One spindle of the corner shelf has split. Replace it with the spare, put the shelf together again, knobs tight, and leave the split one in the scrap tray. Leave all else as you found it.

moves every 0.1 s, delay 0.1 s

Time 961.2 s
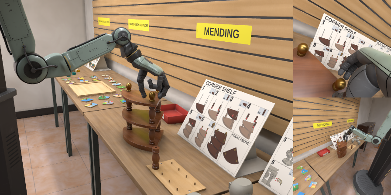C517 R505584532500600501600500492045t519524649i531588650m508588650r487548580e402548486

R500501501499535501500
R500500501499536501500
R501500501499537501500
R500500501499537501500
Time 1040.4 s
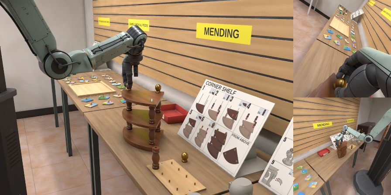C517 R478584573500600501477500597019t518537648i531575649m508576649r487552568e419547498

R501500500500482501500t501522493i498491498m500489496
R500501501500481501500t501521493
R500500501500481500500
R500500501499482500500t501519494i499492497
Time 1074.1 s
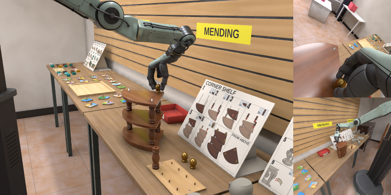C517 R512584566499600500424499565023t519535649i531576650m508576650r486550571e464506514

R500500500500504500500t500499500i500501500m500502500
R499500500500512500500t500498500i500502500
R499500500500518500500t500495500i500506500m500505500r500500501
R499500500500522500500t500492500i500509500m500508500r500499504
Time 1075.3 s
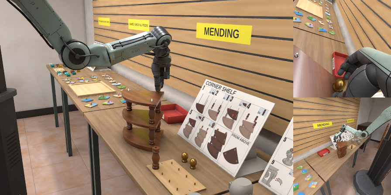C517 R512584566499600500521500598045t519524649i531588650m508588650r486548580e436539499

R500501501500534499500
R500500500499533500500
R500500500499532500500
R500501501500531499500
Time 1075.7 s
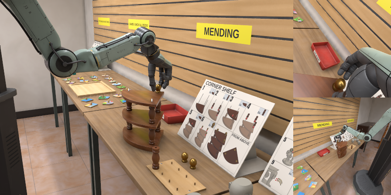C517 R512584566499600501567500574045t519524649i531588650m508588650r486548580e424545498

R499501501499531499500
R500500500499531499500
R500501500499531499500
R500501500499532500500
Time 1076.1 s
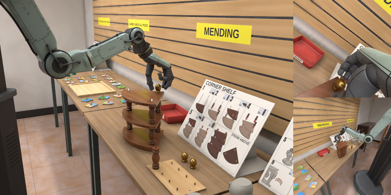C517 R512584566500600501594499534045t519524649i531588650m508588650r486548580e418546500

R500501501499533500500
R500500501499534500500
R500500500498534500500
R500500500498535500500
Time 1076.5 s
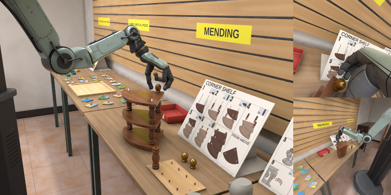C517 R512584566501600502599500483045t519524649i531588650m508588650r486548580e419544507

R500500501499536501500
R500500501499536501500
R500500500499536501500
R500500500499535501500
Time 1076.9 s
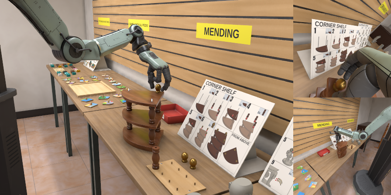C517 R512585566501600501575500434045t519524649i531588650m508588650r486548580e426536519

R500499501499533501500
R499499501499530501500
R499499500499527501500
R500499499499524501500
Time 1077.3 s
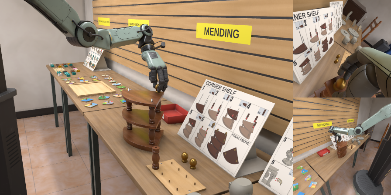C517 R512585566501600500534500406045t519524649i531588650m508588650r486548580e436523530

R500499499500520501500
R500499500500514501500
R500499500
hold
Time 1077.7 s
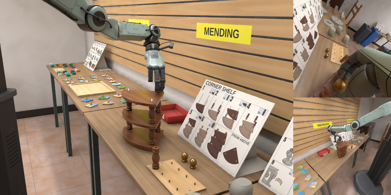C517 R512585566500600500508500400045t519524649i531588650m508588650r486548580e445509537

hold
hold
hold
Rt500503500i500497500m500498500
Rt500507500i500494500m500495500
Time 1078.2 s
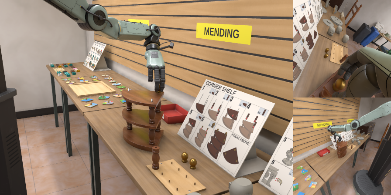C517 R512584566500600500509500400045t519524649i531588650m508588650r486548580e446508537

Rt500510500i500491500m500491500
Rt500505500i500494500m500490500
Rt500505500i500494500m500495500
Rt500504500i500495500m500496500
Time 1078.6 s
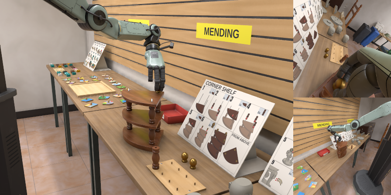C517 R512584566500600500509500400027t519533649i531579650m508578650r486548580e446508537

Rt501513496i499493498m500495498r500501499
Rt503528491i498487496m500488495r500500497
Rt502521493i498491497m500491496r500500496
Rt502521493i499491497
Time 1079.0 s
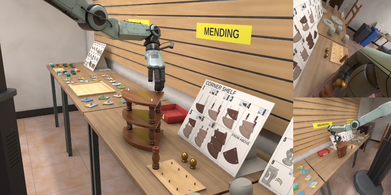C517 R512585566500600500509500400019t520537648i531575650m508576649r486548578e446508537

Rm499491496r500500497
Rt502520494r500500497
Rt502519494m499492497r500501497
R500499499500499500500i498492497r500501497
R500499499500496500500t501518494m500493497r500501497
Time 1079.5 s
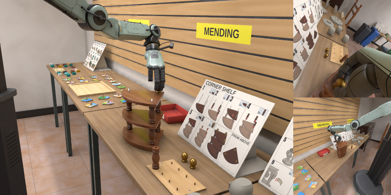C517 R512585566500600500509500400019t520537648i531575649m507575649r486548573e446508537

R500499499500492500500r500501497
R500499499500487499500r500501497
R500499499500483499500t501520494i499491498m500492497
R500499499500482500500t502521493i499490497r500501498
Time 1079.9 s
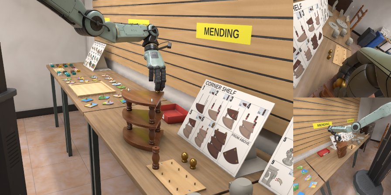C517 R512585566500600500521500402019t520537648i530575649m507575649r486550569e442515535

R500499499500482500500m500491497r500502499
R500499499500482499500m500492497
R500499499500481499500t501520494i498491497
R500499499500481500500
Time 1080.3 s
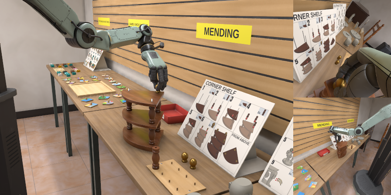C517 R512585566500600500547500412019t520537648i531575649m508575649r486552567e435525529

R501499499500482500500t501518494i499492497m500493497
R501499499500482499500i499493498
R500499499500482499500t501517495m500494498
R500499499500482500500
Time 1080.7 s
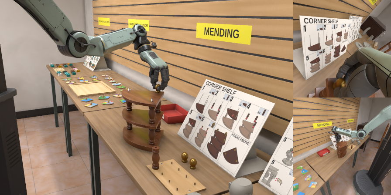C517 R512585566500600499570500428019t519536648i531575649m508575649r486552567e429533523

R500499499500482500500t501519494m500493497
R500500499501482500500
R501500499501482500500t500518494
R501500499500481499500
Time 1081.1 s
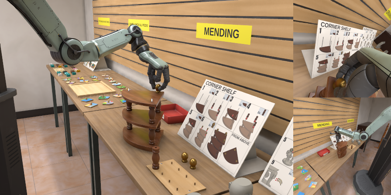C517 R512585566500600500587500450019t520537648i531575649m508575649r486552567e424538516

R500500499500481499500
R500499499501482500500
R501499499501482500500t500519494i499491497
R501499499500482500500
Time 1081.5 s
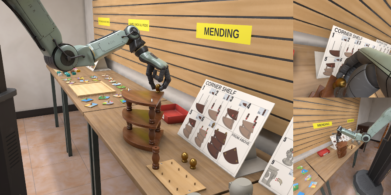C517 R512585566500600500597500476019t520537648i531575649m508575649r486552567e420543510

R500499499500482500500t501520494m500492497
R501499500501482500500
R501499500501482500500
R501499500501482500500
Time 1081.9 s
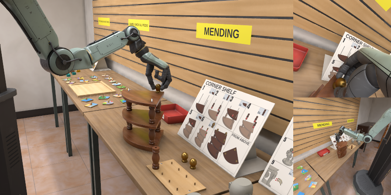C517 R512585566500600500600500504019t520537648i531575649m508575649r486552567e418545505

R501499500500482500500
R501499500500482499500
R501499500501482500500t500518494i498492498m499493497
R501499500501482500500
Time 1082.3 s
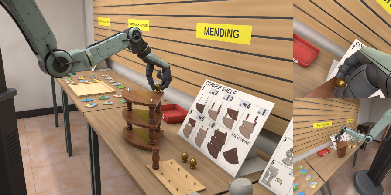C517 R512585566500600499595500531019t520537648i531575649m508575649r486552567e418546501

R501499500501481500500
R501499500500482500500
R501500500500482500500t501517495
R501500500501482500500
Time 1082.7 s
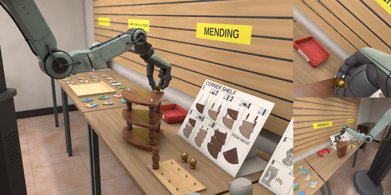C517 R511585566500600500582500557019t519537648i531575650m507575649r486552567e419546499

R501500500501482500500
R501499500500482500500
R501499500500482501500
R501500500500482501500
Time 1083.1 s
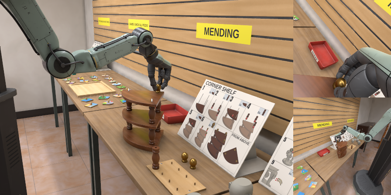C517 R511584566501600500564499577019t519537648i531575650m507575649r486552567e423545497

R501500500500482500500
R501500500500482500500
R501500500500482501500
R501499500500482501500
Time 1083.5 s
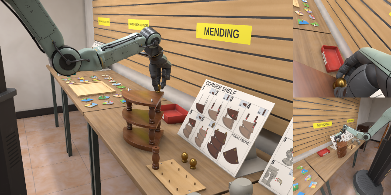C517 R512584566501600500540500592019t519537648i531575650m507575649r486552567e428543498

R501499500500482500500
R501499500500482500500
R500499501500482501500
R500499501500482501500
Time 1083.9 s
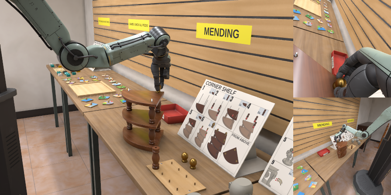C517 R512584566501600500513500599019t520537648i531575650m507575649r486552567e435539499

R501499500500482500500t500516495m501494498
R501499500500482500500
R500499501500482500500
R500500501500482501500
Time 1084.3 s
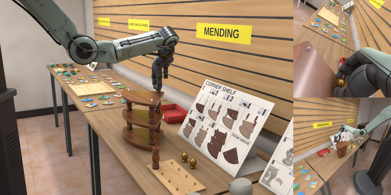C517 R512584566500600500485500599019t519537648i531575650m508575649r486552567e443533501

R500500501500482501500
R500500501500482500500t500515496i499493498m500494498
R500500501500482500500
R500500501499482500500
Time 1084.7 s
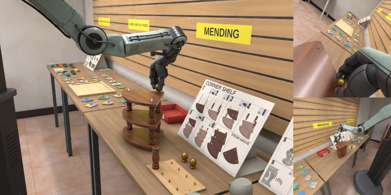C517 R512584566500600501458499591019t519537648i531575650m508575649r486552567e451526505

R500500501499482500500
R500500501500482500500
R500500501500483500500
R500500501499487500500t500514496i498494498m500495498
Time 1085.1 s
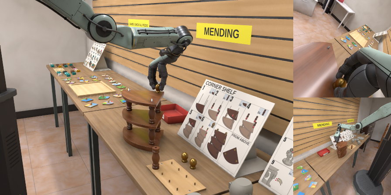C517 R512584566500600501435500576019t519537648i531575650m508575649r486552567e459515510

R500500501499491500500t500513496
R500500500500495500500
Rt500514496
Rt501515496i499493498m500494498
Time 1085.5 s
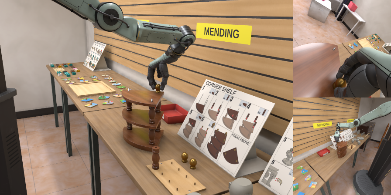C517 R512584566500600500424500565020t519537648i531575650m508575649r486552567e464507513

Rt501517495i499492497m499493497
R500500501t500512497i499494498m500495498
R499500502t500503499i499498499m500499499
Rt500499500i500501500m501501500
Rm500501500
R500500501500502500500t499500500i500501500m500501500
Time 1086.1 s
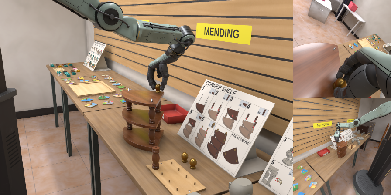C517 R512584566500600500424500565022t519535648i531576649m508576649r486552567e464507514

R500500501500508500500t499500500i500501500m500502500
R499500500500515500500t500498499i500504500m500504500
R499500500500521500500t500493500i499508501m500507501r500498504
R499500499500524500500t501489500i500510501m500510501r500499506
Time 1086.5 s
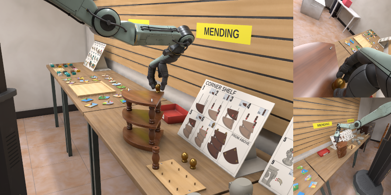C517 R512584566500600500433500574026t519533648i531578649m508578649r486552567e460513511

R499500499500526500500t500492500i500507500r500499506
R499501499500530500500t500496500r500499506
R499501499500533500500r500498505
R499500499501535500500r500498505
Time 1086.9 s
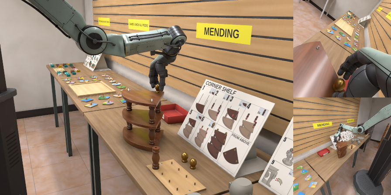C517 R512584566500600500468500595045t519524648i531587650m508588650r486550575e448528504

R500500500501536499500
R500501501500536499500
R500501501500535500500
R500501500500534500500
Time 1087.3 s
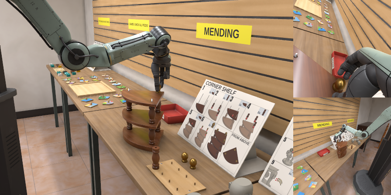C517 R512584566500600501522500597045t519524648i531588650m508588650r486548579e433540499

R500500500499533499500
R500500500499532499500
R500500500500532499500
R500501500500531499500
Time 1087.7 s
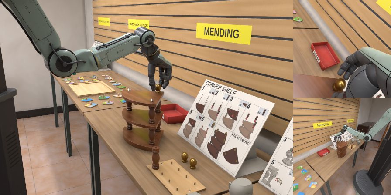C517 R512584566499600501568500574045t519524648i531588650m508588650r486548579e423545498

R500501500499531499500
R500501501499532500500
R500500501499532500500
R500500500498532500500
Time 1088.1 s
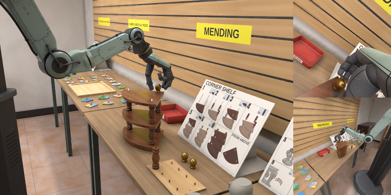C517 R512584566500600502595500532045t519524648i531588650m508588650r486548579e418546501

R500501500498533500500
R500501501499534500500
R500501501499535500500
R500500501498536500500
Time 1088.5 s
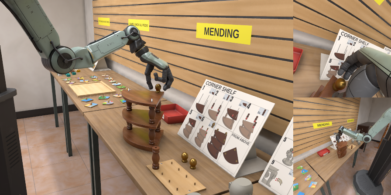C517 R512584566500600501598500482045t519524648i531588650m508588650r486548579e420543508

R500499500498536500500
R500499501499535501500
R500500501499535501500
R500499500499534501500
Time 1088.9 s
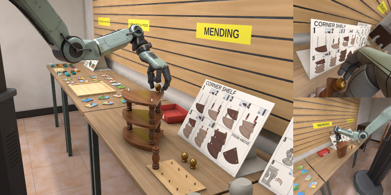C517 R512585566501600501574500433045t519524648i531588650m508588650r486548579e427535520

R500499500499531501500
R500499500499528501500
R500499500499526501500
R500498500500522501500
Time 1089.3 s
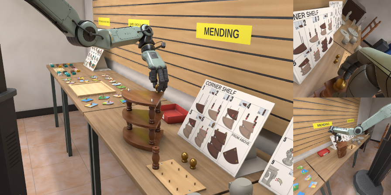C517 R512585566501600500534500406045t519524648i531588650m508588650r486548579e438521531

R500498500500517500500
R500499499500509500500
hold
hold
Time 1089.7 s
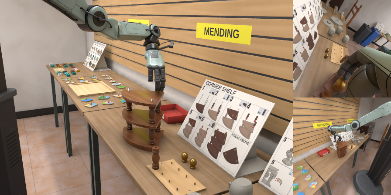C517 R512584566501600500508500400045t519524648i531588650m508588650r486548579e445509537

hold
hold
Rm500499500
Rt500504500i500496500m500496500
Rt500507500i500493500m500492500
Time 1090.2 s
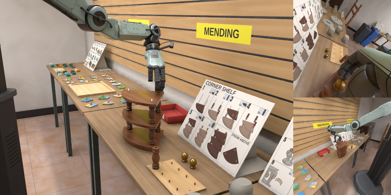C517 R512584566500600500509500400045t519524648i531588650m508588650r486548579e446509537

Rt500510500i500490500m500490500
Rt500510500i500494500m500495500
Rt500503500i500495500m500495500
Rt500499500i500497500m500497500
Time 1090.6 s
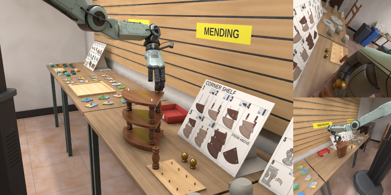C517 R512584566500600500509500400025t519534649i531578650m508579650r486548579e446509537

Rt501506498i499497499m500496498r500500499
Rt502522494i498490497m499489496r500500497
Rt503529490i498487495m499487494r500500496
Rt503529490i498487496m499487495
Rt503527491r500500497
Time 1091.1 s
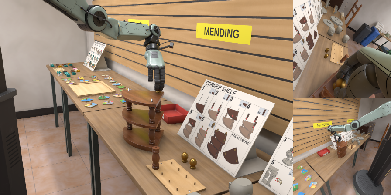C517 R512584566500600500509500400019t519536648i530574649m508575649r486548577e445509537

Rt503524492i498489497m500489496r500500497
Rt502522493i499490497m500490496r500501497
Rt502521493r500501497
Rt502520493i499491497m499491496r500501497
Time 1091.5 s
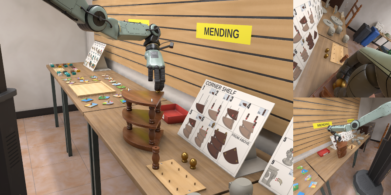C517 R512584566500600500509500400019t519537648i530574649m508575649r486549573e445509537

R500500500500497500500t501518495i498492498m500492497r500501497
R500500500500493500500t501516495i498493498m500493497r500501497
R500500499500489500500
R499500499500485500500t501515496i499494498r500501498
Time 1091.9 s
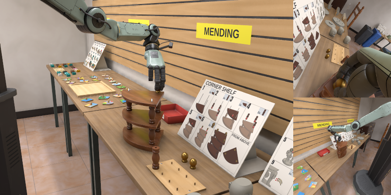C517 R512584566500600500514500401019t519536648i530574649m508575649r486550569e444511536

R499500500500482500500r500501499
R499500500500482500500
R499500500500482500500
R500500499500482500500
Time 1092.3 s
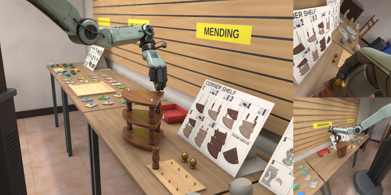C517 R512584566500600500538500408019t520536648i531575649m508575649r486551567e437522531

R500500500500482499500
R500500500500482499500
R500500499500482500500
R500500499500482500500t499515496m500494498
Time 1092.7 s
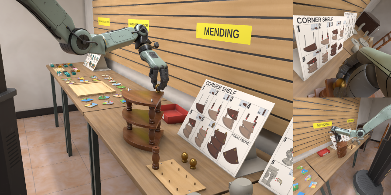C517 R512584566500600500563500422019t520536648i531575649m508575649r486551567e430531525

R500500500500482500500
R500500500500482500500
R500500499500483499500t499514496
R500500499501483499500
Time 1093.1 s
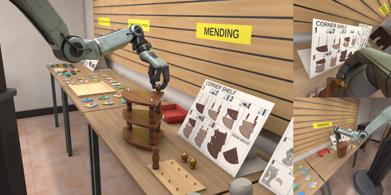C517 R512584566500600499582500443020t520536648i531575649m508575649r486551567e425537518

R500500499501482500500t499513496i499494498
R500500499500482500500m500494498
R500500499500482500500
R500500499500482500500
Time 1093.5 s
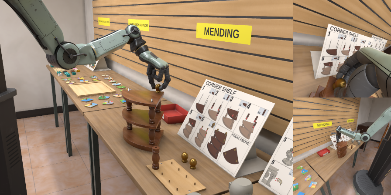C517 R512584566500600500594500467020t519536648i531575649m508575649r486551567e421541512

R500500499501482500500t499515495i499493498m500493497
R500500499501483500500
R500500499500483500500t499516495
R501500499500482500500t499518495i499492498m499492497
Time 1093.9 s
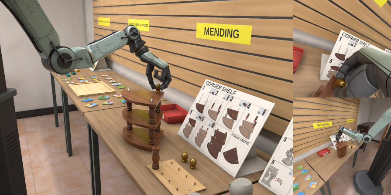C517 R512584566500600500600500495019t519536648i531575649m508575649r486551567e419544506

R501500499501482500500t500519494i498491497
R500500499501482500500
R501500499500482500500t500518495i499492498m500492497
R501500499500482500500
